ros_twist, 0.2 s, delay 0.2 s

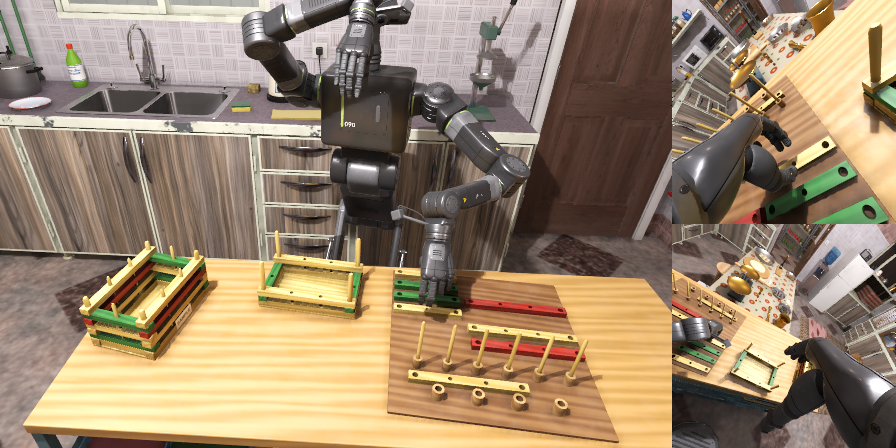R 367 50 503, 0 0 -100, 100 0 0, 96, tips 15 -12 123, 21 106 124, 4 106 125, -13 107 122, -28 104 102. L 575 279 69, 0 -1 -100, -99 -12 0, 30, tips 15 -24 124, 24 -69 125, 6 -70 126, -10 -40 66, -21 -39 60. Base. Camera 1446 273 806, -82 -21 -54, -26 97 2

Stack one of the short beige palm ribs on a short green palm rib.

right_twist: {linear: {x: 0.000, y: 0.000, z: 0.000}, angular: {x: 0.00, y: 0.00, z: 0.00}}
right_gripper: {position: 0.096}
right_thumb: {thumb_x: 0.000, thumb_y: 0.000, thumb_z: 0.000}
right_index: {index_x: 0.000, index_y: 0.000, index_z: 0.000}
right_middle: {middle_x: 0.000, middle_y: 0.000, middle_z: 0.000}
right_ring: {ring_x: 0.000, ring_y: 0.000, ring_z: 0.000}
right_little: {little_x: 0.000, little_y: 0.000, little_z: 0.000}
left_twist: {linear: {x: 0.000, y: 0.000, z: 0.000}, angular: {x: 0.00, y: 0.00, z: 0.00}}
left_gripper: {position: 0.029}
left_thumb: {thumb_x: 0.000, thumb_y: 0.000, thumb_z: 0.000}
left_index: {index_x: 0.000, index_y: 0.000, index_z: 0.000}
left_middle: {middle_x: 0.000, middle_y: 0.000, middle_z: 0.000}
left_ring: {ring_x: 0.000, ring_y: 0.000, ring_z: 0.000}
left_little: {little_x: 0.000, little_y: 0.000, little_z: 0.000}
cmd_vel: {linear: {x: 0.000, y: 0.000}, angular: {z: 0.00}}
